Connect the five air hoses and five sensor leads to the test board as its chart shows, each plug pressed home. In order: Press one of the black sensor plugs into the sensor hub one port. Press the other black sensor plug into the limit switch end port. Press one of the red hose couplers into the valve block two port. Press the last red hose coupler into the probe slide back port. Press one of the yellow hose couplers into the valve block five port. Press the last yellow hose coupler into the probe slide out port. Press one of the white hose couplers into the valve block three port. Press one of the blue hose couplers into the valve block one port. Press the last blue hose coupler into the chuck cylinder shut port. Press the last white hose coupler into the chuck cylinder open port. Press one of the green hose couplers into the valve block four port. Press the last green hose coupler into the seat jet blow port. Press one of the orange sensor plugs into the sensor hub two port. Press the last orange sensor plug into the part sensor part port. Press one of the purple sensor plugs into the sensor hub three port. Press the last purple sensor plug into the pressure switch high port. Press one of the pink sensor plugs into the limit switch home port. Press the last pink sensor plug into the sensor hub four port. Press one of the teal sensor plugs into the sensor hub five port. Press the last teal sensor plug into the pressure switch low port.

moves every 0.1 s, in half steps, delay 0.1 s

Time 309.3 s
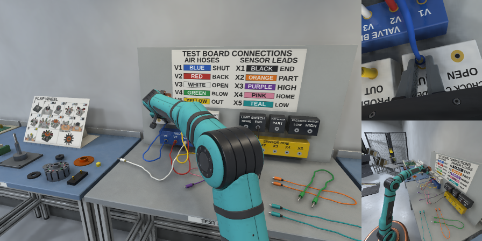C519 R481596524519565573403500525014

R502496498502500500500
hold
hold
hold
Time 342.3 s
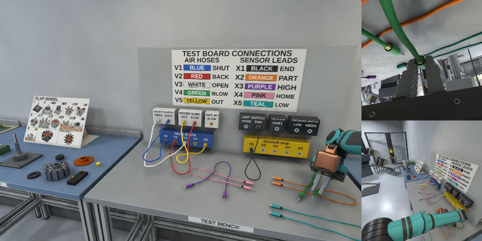C519 R623629418440565454561500421014

R481388498500534500500
R481390499500532500500
R482390499501530498500
R485390499503528499500
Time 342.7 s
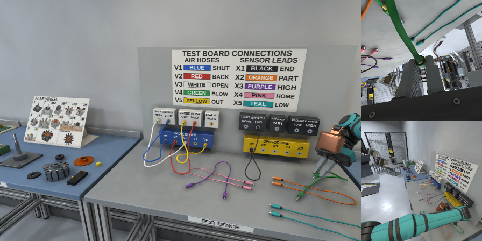C519 R620607418431566469541500409014

R487390500502528501500
R487388499501528503500
R487386499500528504500
R485384499500528506500
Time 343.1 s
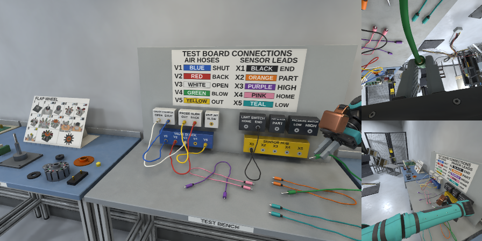C519 R618588418427566481525500403014

R484382499500526506500
R482386500498526508500
R480390496498526508500
R483408495499522508500
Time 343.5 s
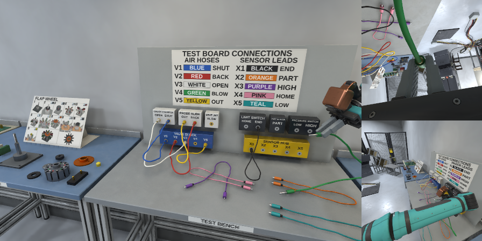C519 R615570418423563492511500401014

R489430495501516506500
R494460498
R496480498
R498494498500502502500
